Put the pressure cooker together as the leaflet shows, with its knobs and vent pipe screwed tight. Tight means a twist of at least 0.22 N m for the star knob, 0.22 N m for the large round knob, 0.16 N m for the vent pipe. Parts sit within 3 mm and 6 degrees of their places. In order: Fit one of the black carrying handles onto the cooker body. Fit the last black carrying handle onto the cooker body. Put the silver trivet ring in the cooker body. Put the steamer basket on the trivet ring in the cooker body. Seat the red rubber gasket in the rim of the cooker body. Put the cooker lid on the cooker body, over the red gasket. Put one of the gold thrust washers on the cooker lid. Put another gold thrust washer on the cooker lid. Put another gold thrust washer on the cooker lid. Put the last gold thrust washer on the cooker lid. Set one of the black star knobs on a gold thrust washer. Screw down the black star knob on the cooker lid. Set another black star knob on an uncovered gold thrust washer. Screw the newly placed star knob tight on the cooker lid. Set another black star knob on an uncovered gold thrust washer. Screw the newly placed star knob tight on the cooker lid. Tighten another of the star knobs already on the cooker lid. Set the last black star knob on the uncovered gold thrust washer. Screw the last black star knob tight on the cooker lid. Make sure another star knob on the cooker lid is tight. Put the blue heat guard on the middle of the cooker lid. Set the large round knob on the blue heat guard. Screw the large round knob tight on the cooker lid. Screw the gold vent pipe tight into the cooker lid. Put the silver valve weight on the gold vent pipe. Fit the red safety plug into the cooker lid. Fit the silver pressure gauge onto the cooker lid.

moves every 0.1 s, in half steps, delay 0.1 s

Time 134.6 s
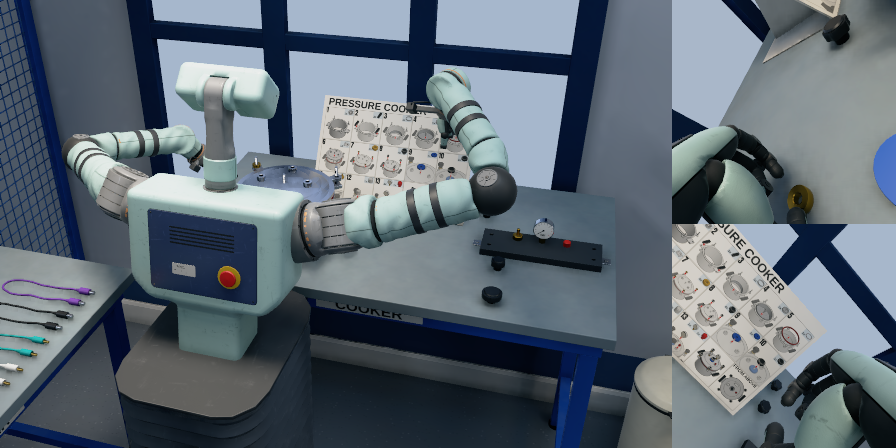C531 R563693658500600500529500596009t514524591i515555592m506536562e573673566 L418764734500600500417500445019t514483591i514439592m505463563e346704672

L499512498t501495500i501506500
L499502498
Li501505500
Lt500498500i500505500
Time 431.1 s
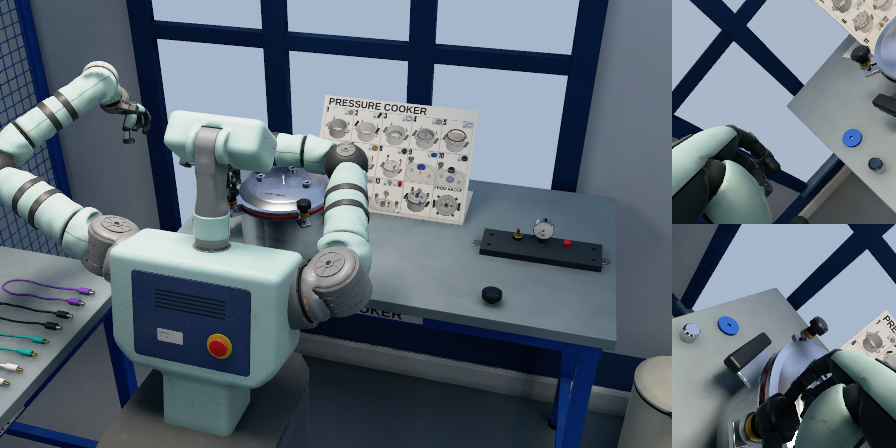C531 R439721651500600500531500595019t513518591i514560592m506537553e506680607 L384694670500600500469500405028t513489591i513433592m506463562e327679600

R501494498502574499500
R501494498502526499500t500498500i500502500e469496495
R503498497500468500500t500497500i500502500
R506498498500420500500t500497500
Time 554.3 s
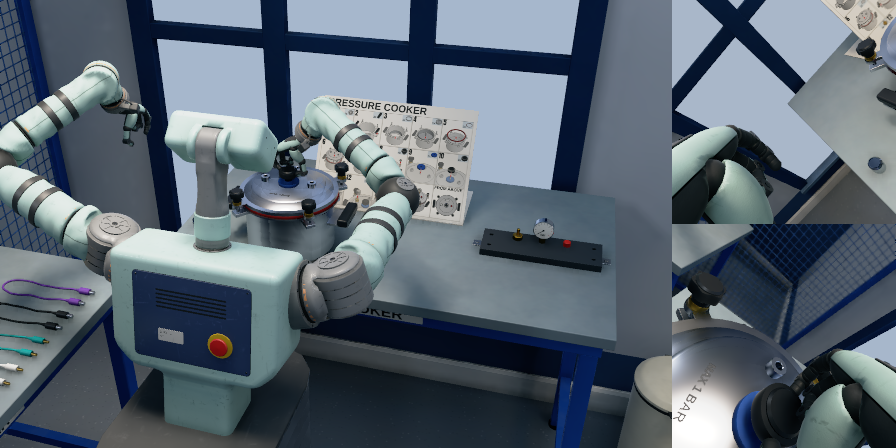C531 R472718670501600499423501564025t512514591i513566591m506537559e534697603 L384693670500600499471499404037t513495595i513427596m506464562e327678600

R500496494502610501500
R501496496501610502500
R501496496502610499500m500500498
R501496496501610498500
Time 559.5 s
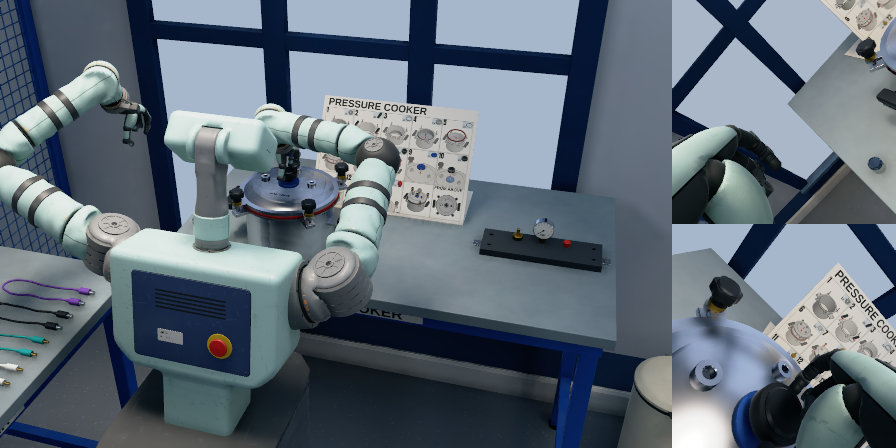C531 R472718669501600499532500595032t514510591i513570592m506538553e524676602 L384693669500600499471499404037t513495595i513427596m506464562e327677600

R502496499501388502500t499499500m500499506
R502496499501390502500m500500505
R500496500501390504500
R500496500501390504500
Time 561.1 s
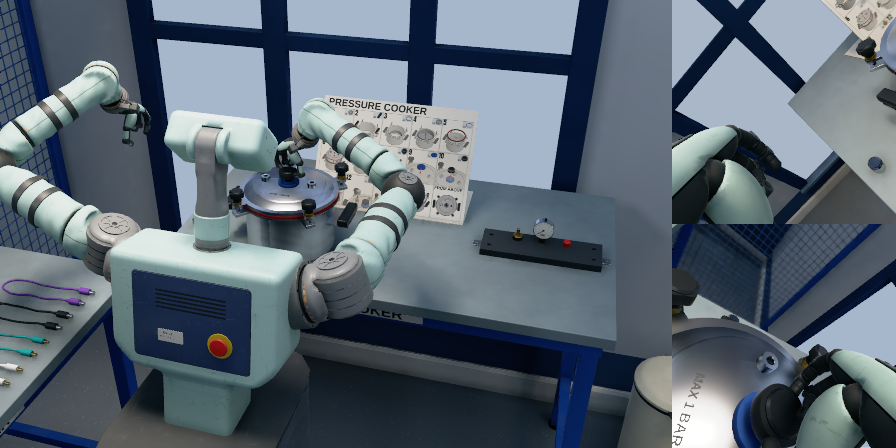C531 R472718670501600499438501579025t513514591i514566591m505537558e536692602 L383693669500600499471499404037t513495595i513427596m506464562e327677600

R500496494502610501500
R501496496502610501500
R501496496502610499500m500500498
R501496496501610498500
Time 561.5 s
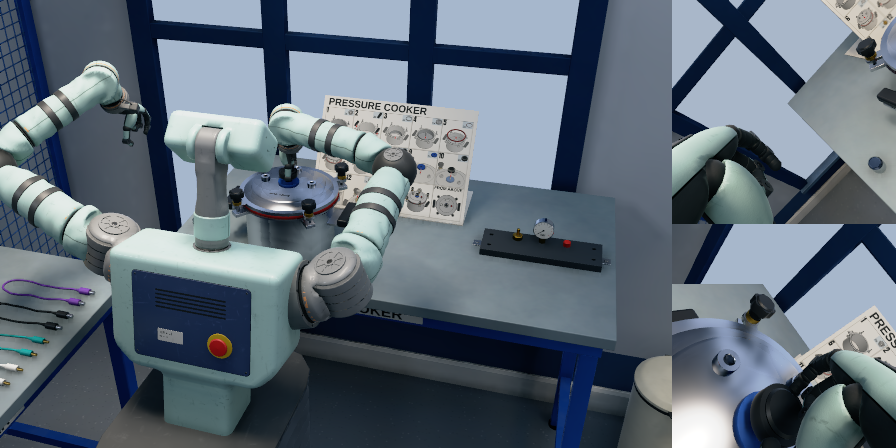C531 R472718669500600499516501599025t513514591i514566591m505537556e528678602 L383693670500600499471499404037t513495595i513427596m506464562e327677600

R501496496501610498500t501506499i500494499
R501496496501608498500t500502500i500498500m500500501
R503496495501602498500t500499500i500501500
R503494497501564498500t499499500
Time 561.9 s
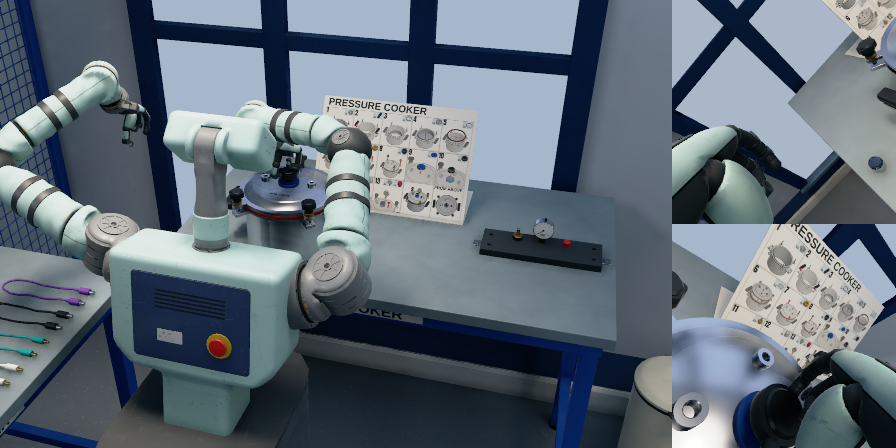C531 R471718669499600499584501554025t513513591i514566591m505537554e505669603 L383694670500600499471499404037t513495595i513427596m506464562e327677600

R501494498t499499500i500502500
R503496497502502499500t500498500i500502500
Rt501497501i500503501
R503496495500492500500
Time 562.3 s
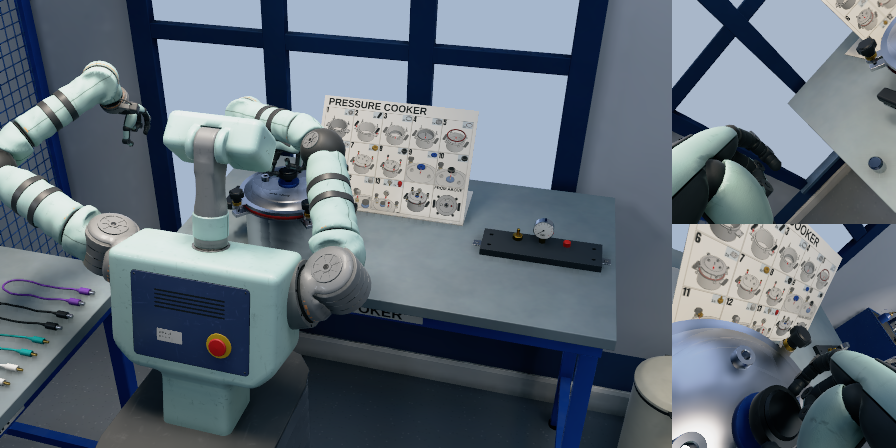C531 R471718669500600499596500529029t512511591i514568591m505537555e495670603 L384693670500600499471499404037t513495595i513427596m506464562e327677600

R501498498500454500500i500501500
R504500499500414500500m500500502
R505498496500396500500i499500500m500500505
R503496497501390502500m500500505
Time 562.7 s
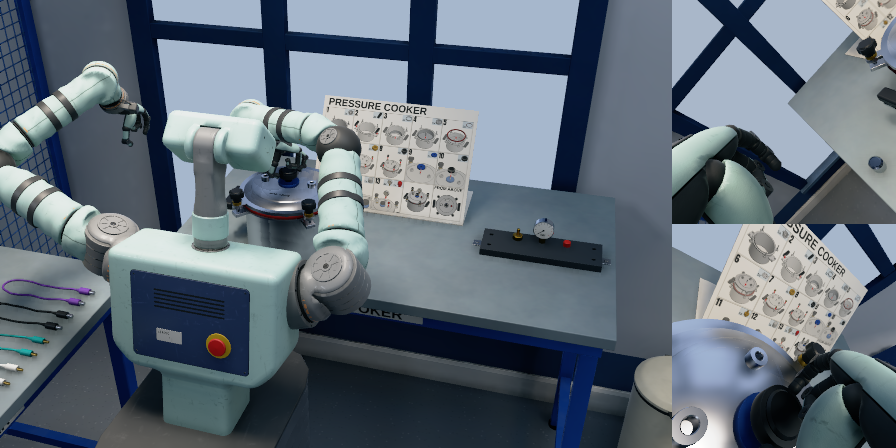C531 R471718669501600499581500559032t512509592i514570592m505537556e506668602 L383694670500600499471499404037t513495595i513427596m506464562e327677600

R502496499501390502500m500500504
R502496499501390502500m500500503
R502496499501390502500
R502498499501392502500
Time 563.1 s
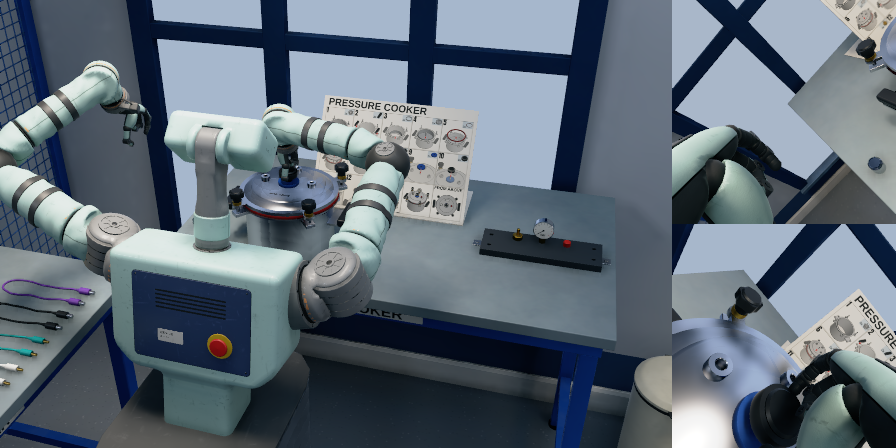C531 R472718669501600499511500599032t512509592i513570592m505536561e529679601 L384693669500600499471499404037t513495595i513427596m506464562e327677600

R502498499501392502500
R502498499499390502500
R500498500499390502500
R500498500501392502500t500502499i500497500
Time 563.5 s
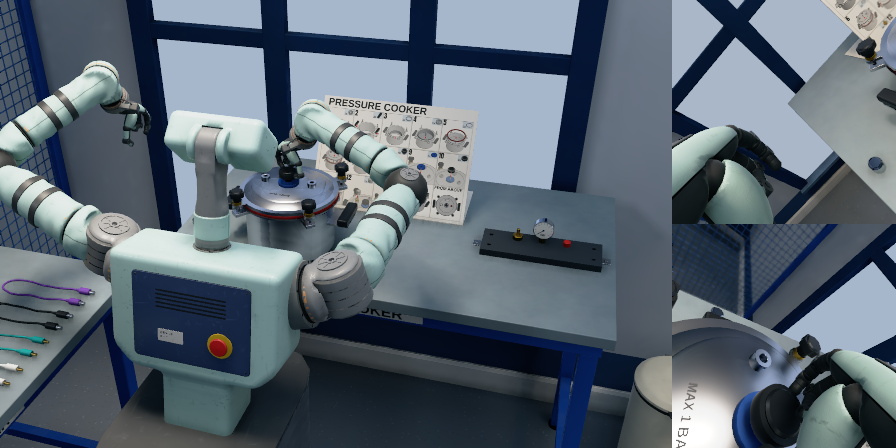C531 R472718670501600500434501575032t512509592i513570592m505536562e536693602 L384693669500600499471499404037t513495595i513427596m506464562e327677600

R499498498501392502500t501504499i501495500
R497498497500398500500
R498498494502436499500t501505499i500501499
R500498494502486499500t500503500i500500499
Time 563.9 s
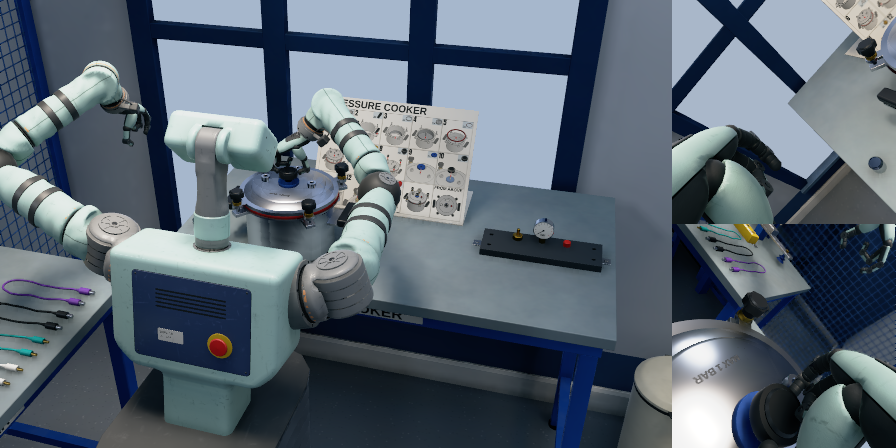C531 R471718670500600500400500504027t513512591i513567592m505536562e520696608 L383694670500600499471499404037t513495595i513427596m506464562e327677600

R505496494499544498500t499503499i500496499m500500499
R505498496499590498500t500506499i501492499m500500497
R503498495500606500500t501508498i501491498
R503496495502610499500t501507499m500500497
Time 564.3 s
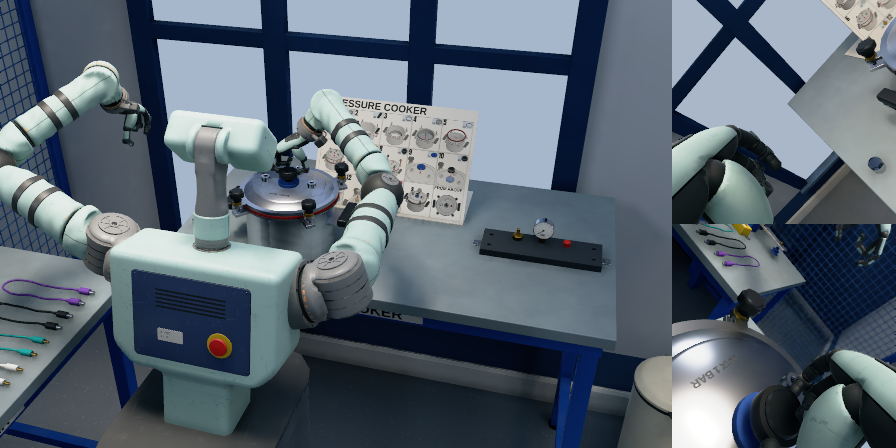C531 R471718670501600500404501528025t513513590i513566591m505537561e527697606 L384693670500600499471499404037t513495595i513427596m506464562e327677600

R503496495502610499500t502508499m500500497
R503496495502610501500
R503496495502610501500m500500497
R503498495502612501500t505507499
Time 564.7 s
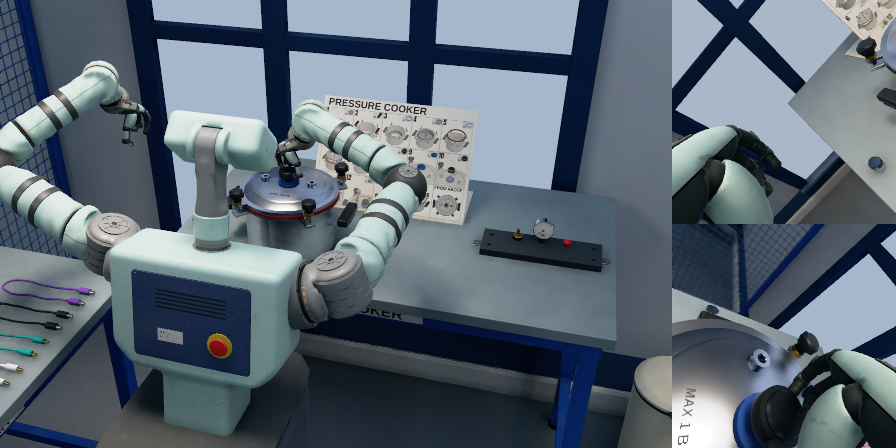C531 R471718670501600499455501589025t510514590i514566591m505537557e536688601 L383693670500600499471499404037t513495595i513427596m506464562e327677600

R505496494502612501500
R498496494502612499500t507507499m500500498
R498496494501612498500
R497494497501612498500t505506499i500495499
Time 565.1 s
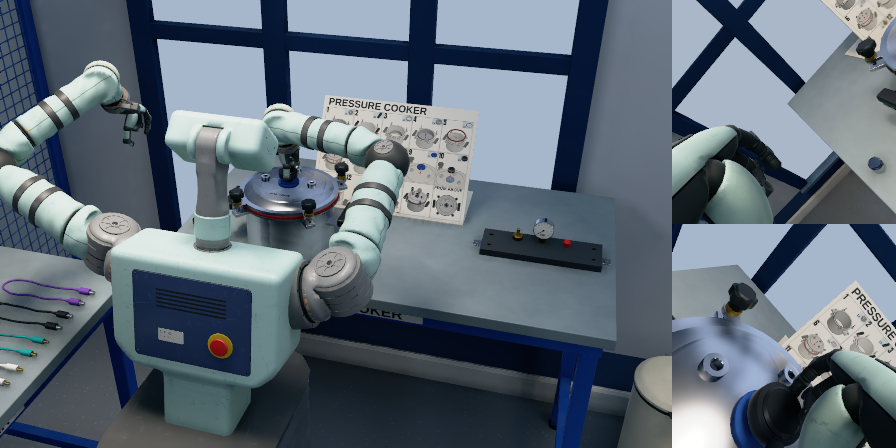C531 R472718669499600499536502593024t509514590i514565591m505537555e524674602 L384693670500600499471499404037t513495595i513427596m506464562e327677600

R497494497501612498500t503502500i500498500m500500501
R498494499503604497500t500499500i500501500
R498494501503566497500t500498500i500501500
R502496499501518498500t500498500i500501500
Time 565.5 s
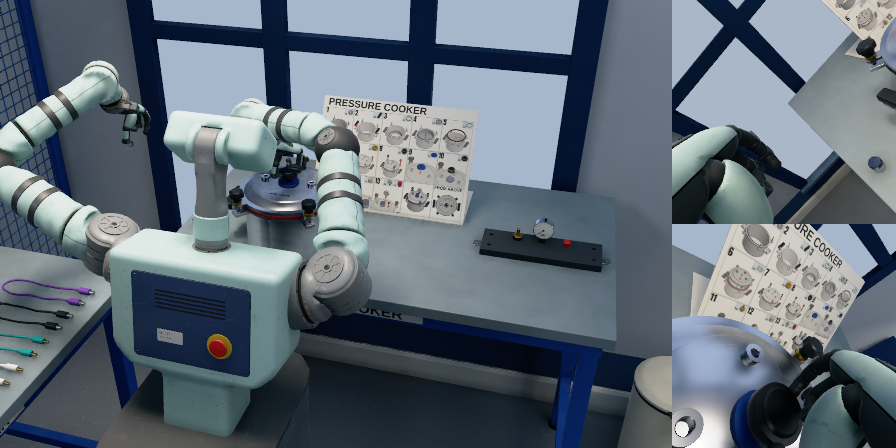C531 R471718669499600499592501539025t507514591i514566591m505537555e498668602 L383693669500600499471499404037t513495595i513427596m506464562e327677600

R505496496501460498500t499497501i500501500
R507496496502416499500t501497501i500502500
R505496496501398502500
R503496497501394502500t503499500m500500503
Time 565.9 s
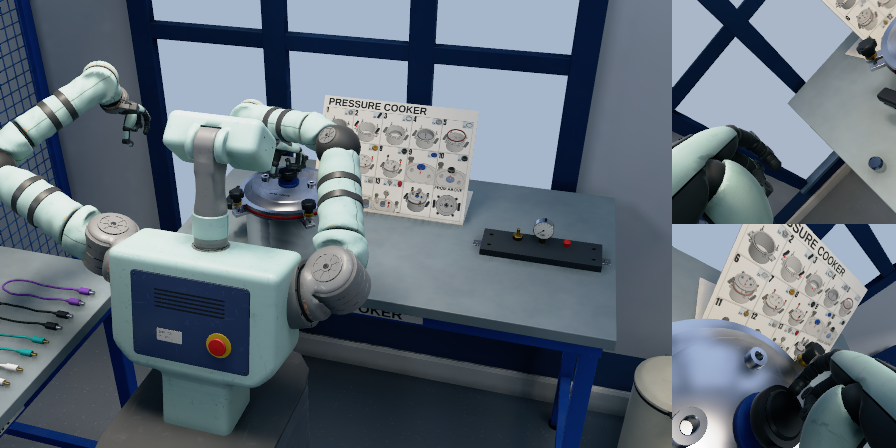C531 R471718669500600499581500559029t508510591i513568591m505537555e506667602 L383693670500600499471499404037t513495595i513427596m506464562e327677600

R502496499501394502500t503499500i499501501m500500505
R501498502501394502500t504501499i500497500m500500507
R502498501501394502500t503504499i500495500
R504498499501402502500
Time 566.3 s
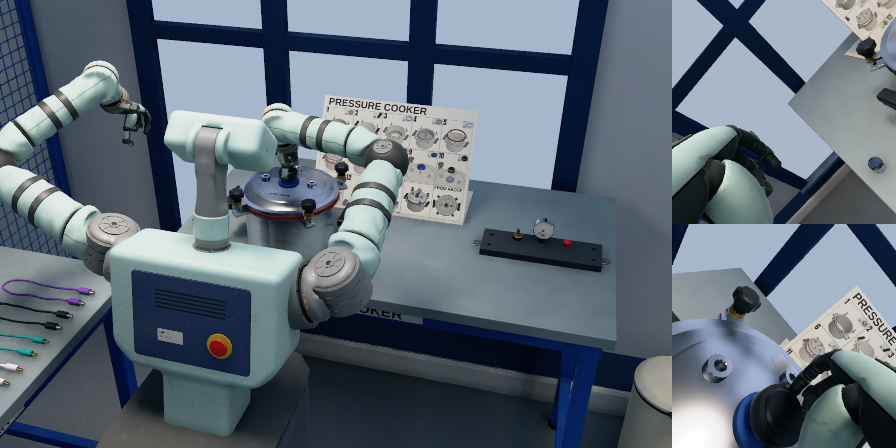C531 R471718669501600499513501599031t511509591i513569592m505536560e528677601 L383693670500600499471499404037t513495595i513427596m506464562e327677600

R504498499502440501500t501506500i500501500
R501498498502486501500t500501500i500498500
R499498496500532500500t500503500i501495499m500500498
R499498496498566501500t500506499i501491498m500500497
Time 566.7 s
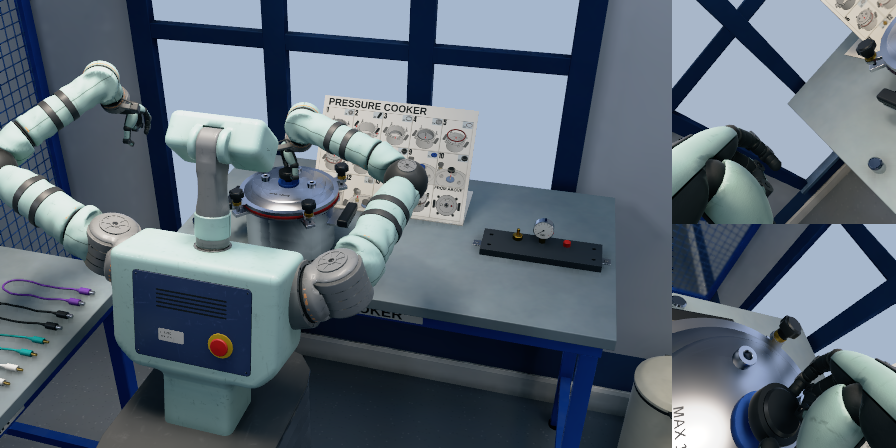C531 R472718670500600501468499595026t513513591i513568592m505537563e536686600 L384693670500600499471499404037t513495595i513427596m506464562e327677600

R501498496498580501500t501507499i501491498
R503496495500582500500t502508499m500500497
R503496495502584499500
R505496494502586499500t504506499i500494499
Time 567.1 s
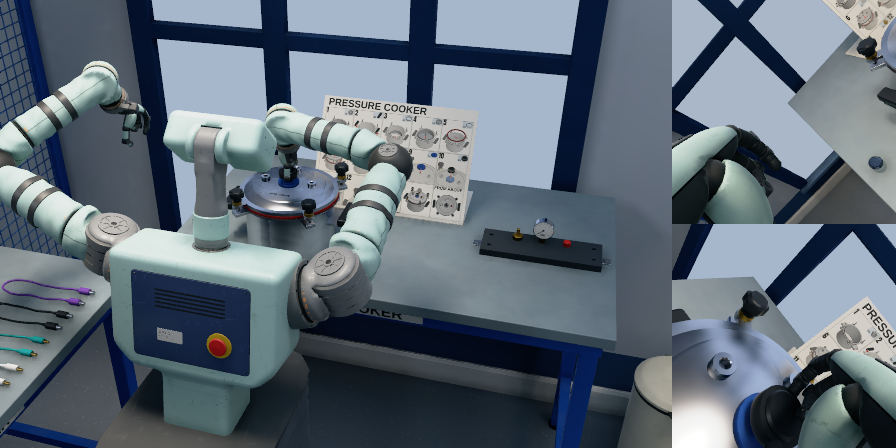C531 R471718670500600499521501598025t509513590i514566591m505537559e527676601 L383694670500600499472499404037t513495595i513427596m506464562e327677600

R499496496502584499500t502502500i500499500m500500501
R495496497501578498500t502499500i500501500
R494496500501550498500t501498500i500503500
R498496499t500498500i500503500
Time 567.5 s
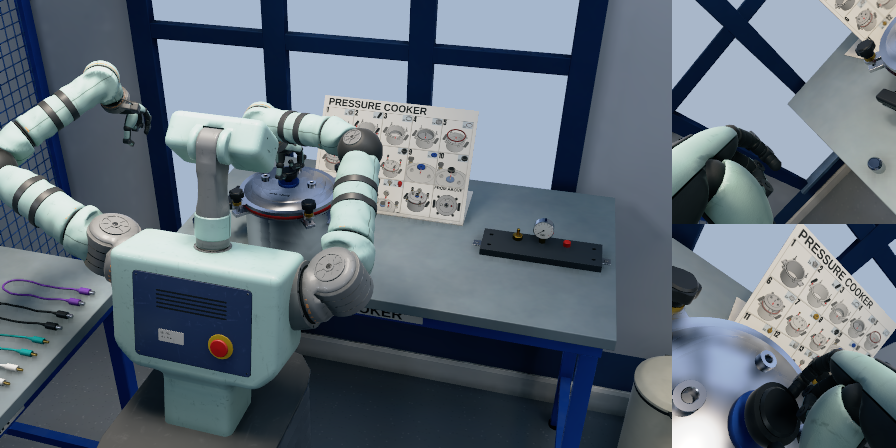C531 R472718669500600500573501568025t508514590i514565591m505537559e510668602 L384693669500600499471499404037t513495595i513427596m506464562e327677600

R503496497500498500500t501497501i500503500
R507496496500488500500
Rt501498501
hold
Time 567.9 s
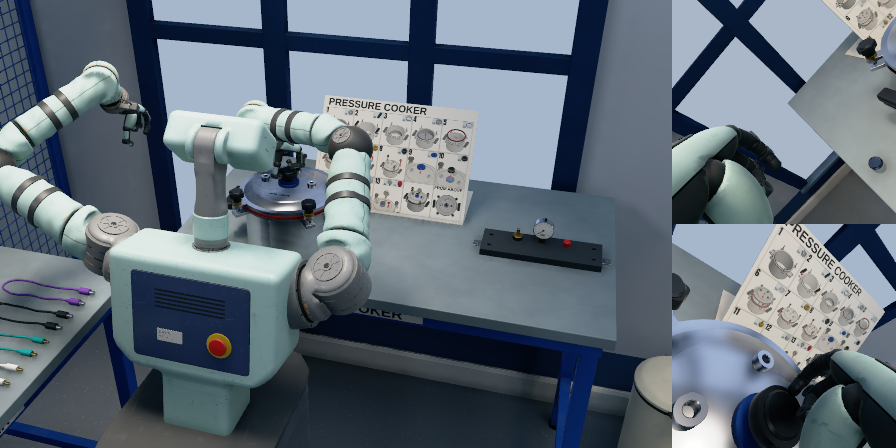C531 R472718669500600500576500565030t509510591i514569591m505537559e509668602 L384693670500600499471499404037t513495595i513427596m506464562e327677600

Rt502499500m500500502
Rt503499500
Rt504502499i500497500m500500503
Rt503504499i500495500
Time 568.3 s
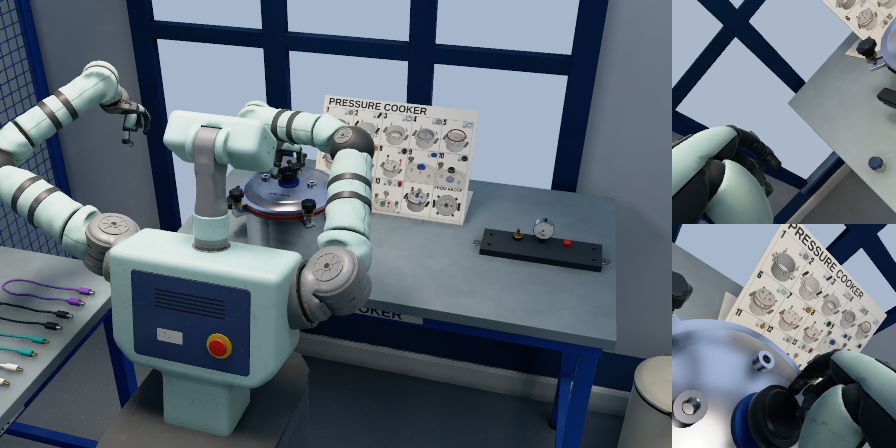C531 R471718669500600500575500566031t510509592i514569591m505537561e509668602 L383694670500600499471499404037t513495595i513427596m506464562e327677600

Ri500495500
Rt500501499i500495500
Rt500505499i500496499m500500499
Rt501515497i502487496m500500497
Rt502523493i504480491
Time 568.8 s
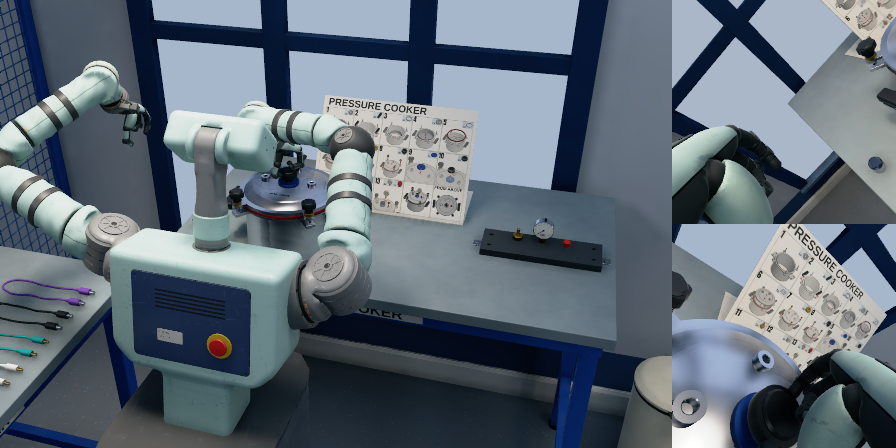C531 R472718669500600500575500566026t513512591i513565591m505537562e509668602 L383693670500600499471499404037t513495595i513427596m506464562e327677600

R501496498t502525492i504478490m500500497
Ri504477489m500500497
R502496499500498500500t502524491
Rm500500497
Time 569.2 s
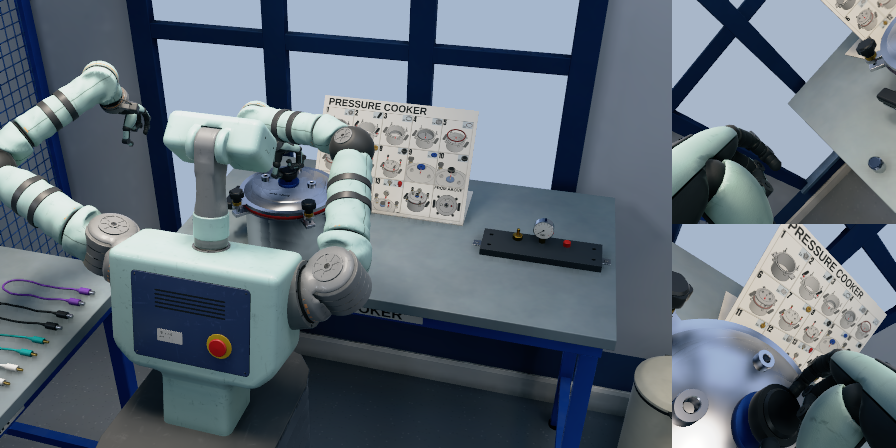C531 R471718669500600500575500566024t513514591i513565591m505537558e509668602 L383693669500600499471499404037t513495595i513427596m506464562e327677600

hold
R502498499502502499500
R502498499502508499500m500500498
R502498499500516500500
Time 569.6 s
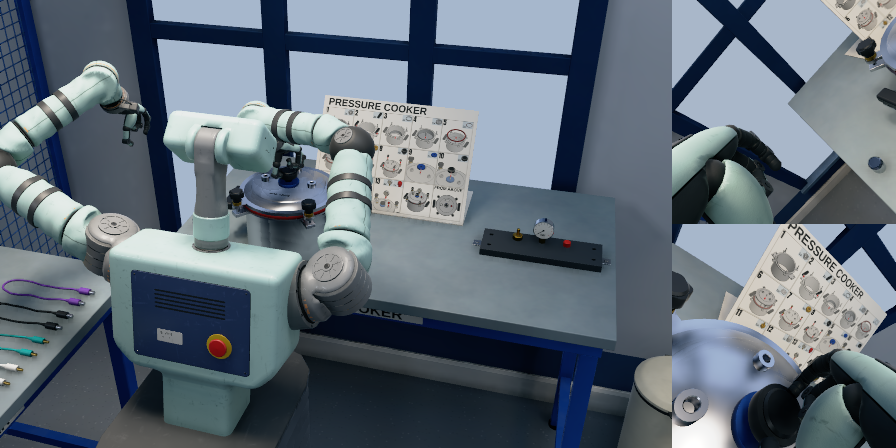C531 R471718669500600500576500565024t513514591i514565592m505537556e509668602 L383693669500600499471499404037t513495595i513427596m506464562e327677600

R504498499499518498500
R503498497499520498500m500501498
R503498497500520500500
R503498497502520499500
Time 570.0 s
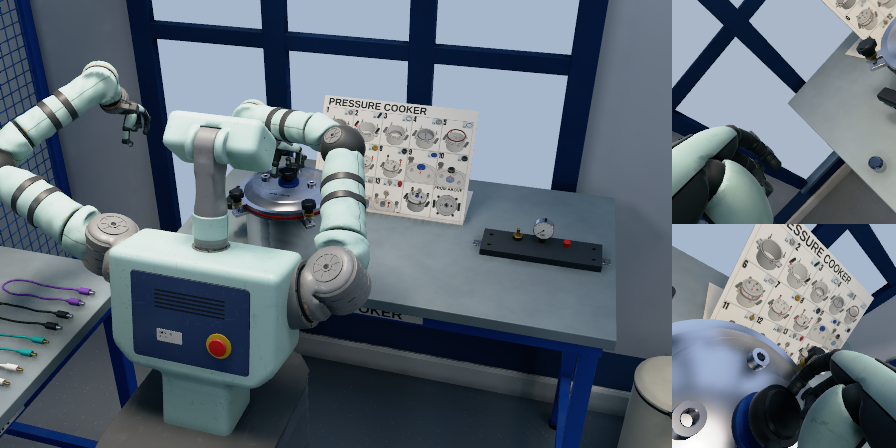C531 R471718669500600499583500556024t510514591i515565592m505537554e505668602 L383694670500600499471499404037t513495595i513427596m506464562e327677600

R503498497502520499500
R503498497500520500500t508524490
R503498495500522500500
R505498494500520500500
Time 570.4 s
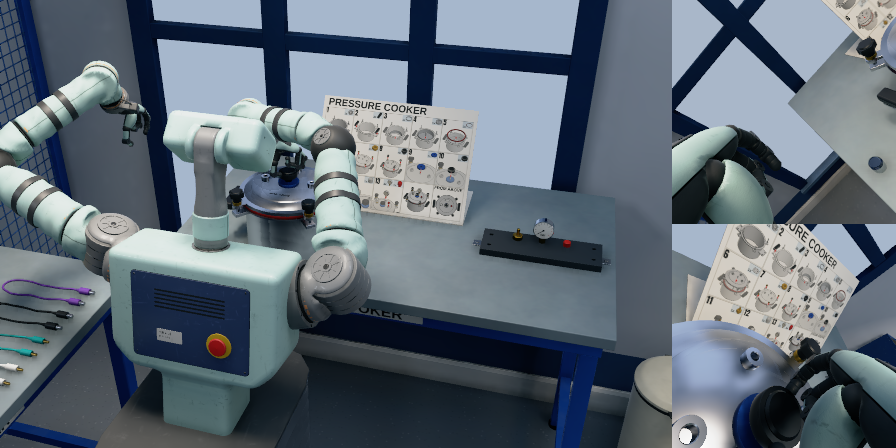C531 R471718669500600500590500543024t507515591i516565592m505538553e500668602 L383694670500600499471499404037t513495595i513427596m506464562e327677600

R505498494500514500500t511524490
hold
hold
R503496495500500500500
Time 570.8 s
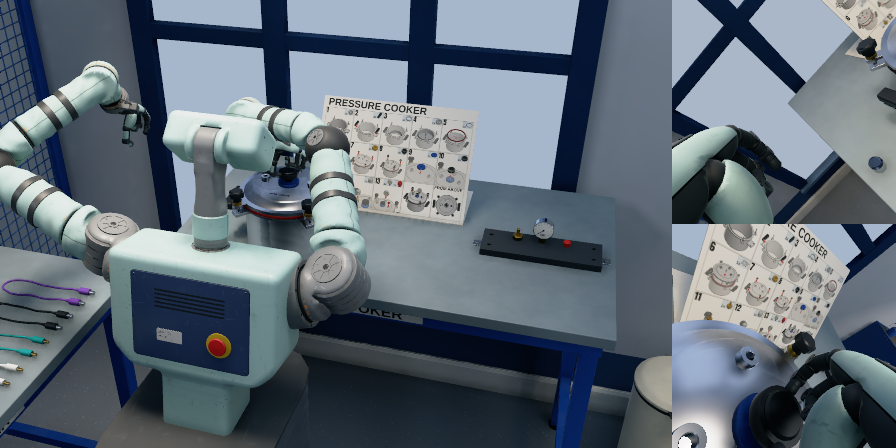C531 R471718669501600500593500537024t507515591i516565592m505538553e497668602 L383694670500600499471499404037t513495595i513427596m506464562e327677600

Rt512524490
hold
hold
R501496496500500500500
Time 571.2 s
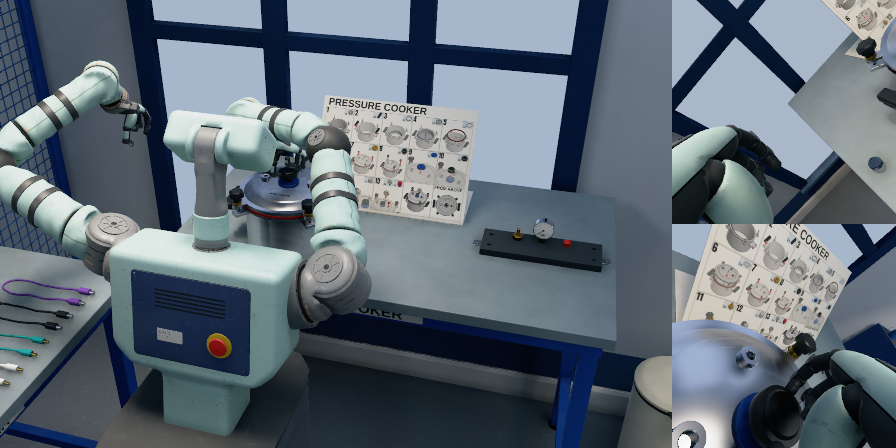C531 R471718669501600499592499538024t508515591i516565592m505538553e497668602 L383693670500600499471499404037t513495595i513427596m506464562e327677600

Rt512524490
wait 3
Rt507512497i500487496
Rt500499500i500499500
Ri500501500
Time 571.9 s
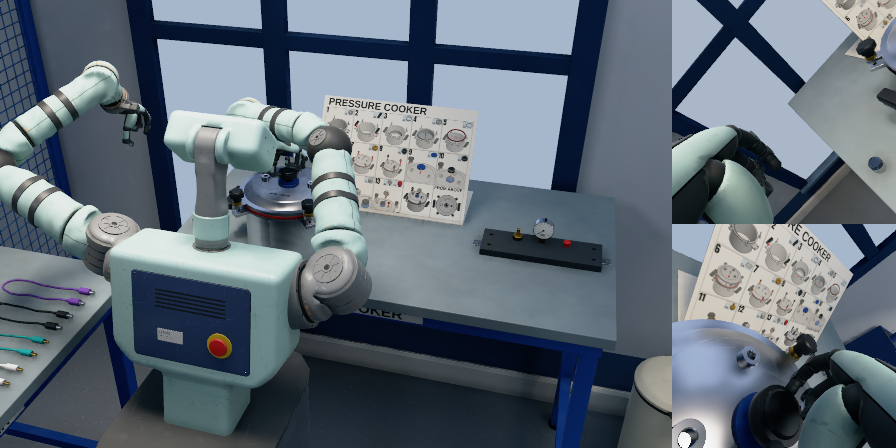C531 R471718669501600499592500539024t509515592i516565592m505538553e498668602 L384693670500600499471499404037t513495595i513427596m506464562e327677600

Rt500498500i500502500
Rt500498500i500502500
Rt499497500i499503500
Rt501493502i498507504m500499504
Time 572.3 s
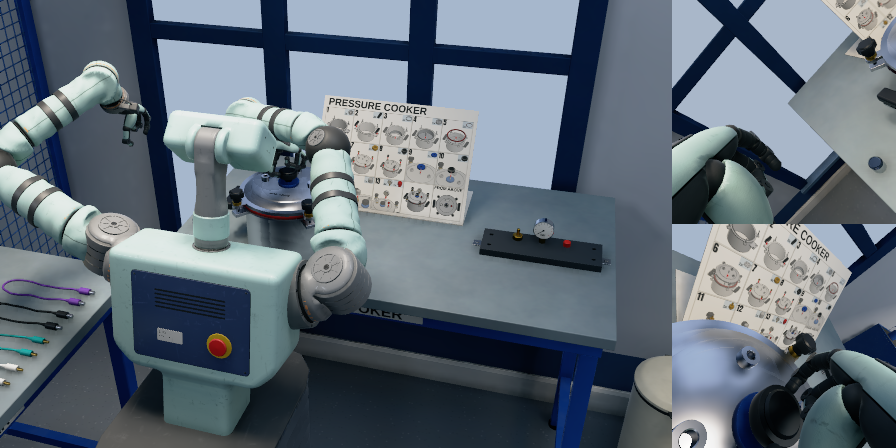C531 R471718669501600499592500538028t508512592i517568592m505538553e497668602 L383693670500600499471499404037t513495595i513427596m506464562e327677600

R503498497t503494502i497505503m500498506
Rt504497501i498501501m500499507
Rt503499500i498498499m500500505
Rt502500500m500501504
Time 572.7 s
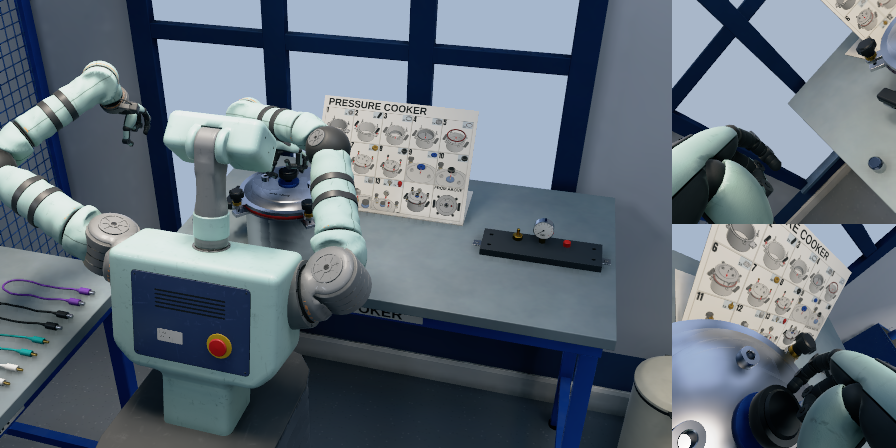C531 R471718669501600499592499538036t511506593i514573595m505536559e497668602 L383693670500600499471499404037t513495595i513427596m506464562e327677600

hold
hold
R503480497501506502500
R511466495t501503498i500497497
R539464490500496500500t501506497i500495497
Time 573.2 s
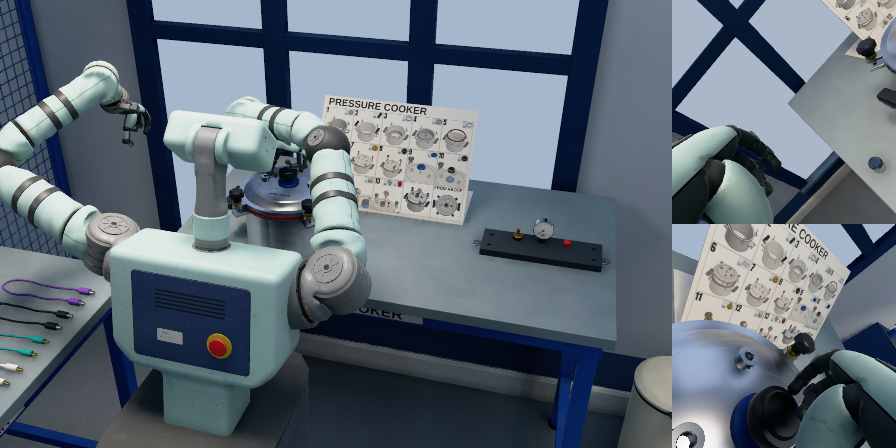C531 R471716669500600499593500536036t512506593i513572594m505537562e497668602 L383694670500600499471499404037t513495595i513427596m506464562e327677600

R571468485500488500500
R594472480501484502500t500504499i500496500
R604478479500482500500t500503500i500499500
R608486478500482500500t500507499i501494498m500500499
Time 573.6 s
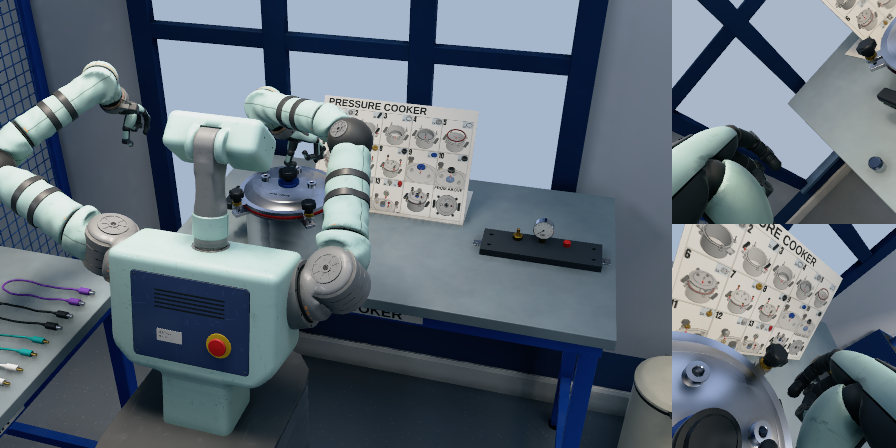C531 R485710667500600500590500543027t513512591i513567592m505537562e512662598 L383694670500600499471499404037t513495595i513427596m506464562e327677600

R606494478500482500500t500501500i500498500m500499500
R604502479500480500500t500503499i500495499
R604510479498480501500t501511497i502488496m500500498e599534462
R606518478498482501500t500499500i500499500m500501500
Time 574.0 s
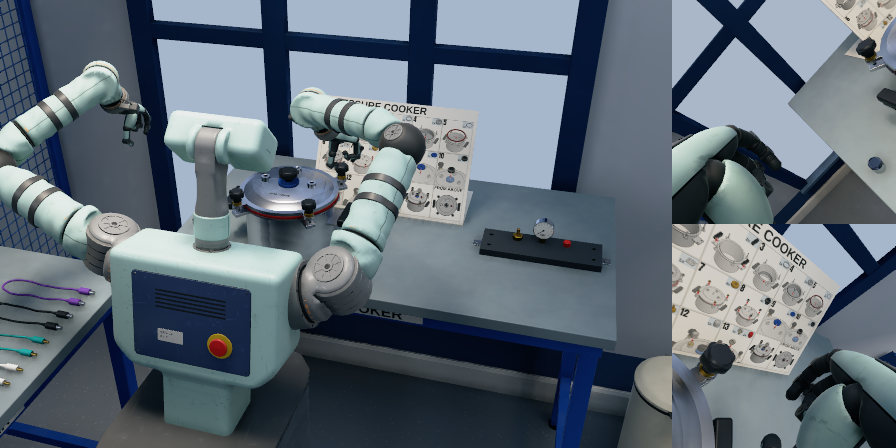C531 R508709663500600501583500556021t513516590i514563591m505536562e536662590 L383693670500600499471499404037t513495595i513427596m506464562e327677600

R607522480500482500500t500497501i499505502m500500501
R604526479500482500500
R602530479499482498500
R601534480500482500500
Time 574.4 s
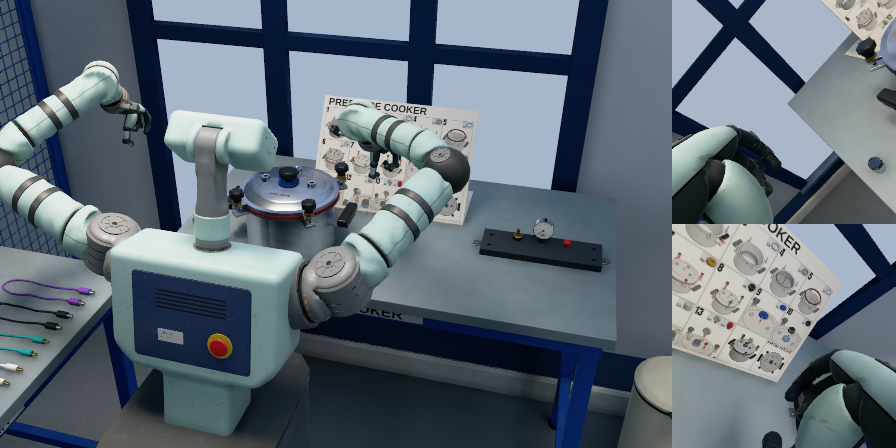C531 R531714659499600500574500568020t513517590i514563591m505536562e555671579 L384693670500600499471499404037t513495595i513427596m506464562e327677600

R599536481500482500500
R599540481500480500500
R597542481500480500500
R596542479500482500500
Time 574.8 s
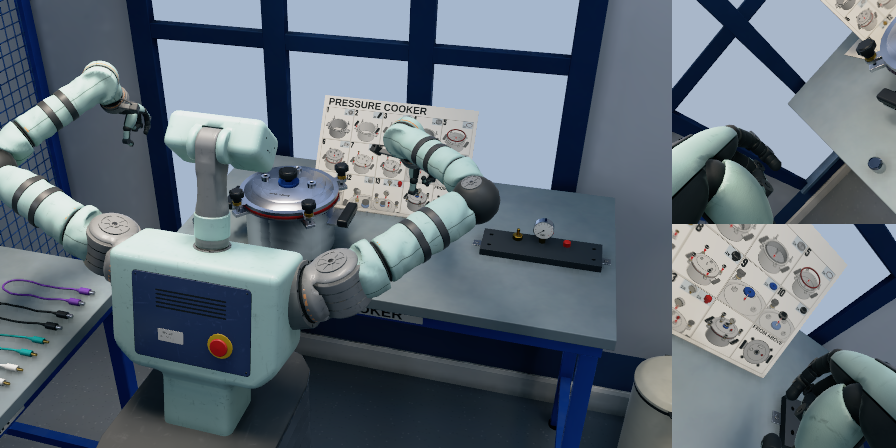C531 R553723655500600500563500578021t513516591i513564592m505536562e567680567 L384693669500600499471499404037t513495595i513427596m506464562e327677600

R596540479500480500500
R597538481500480500500
R599536481502480499500
R601532480502482499500
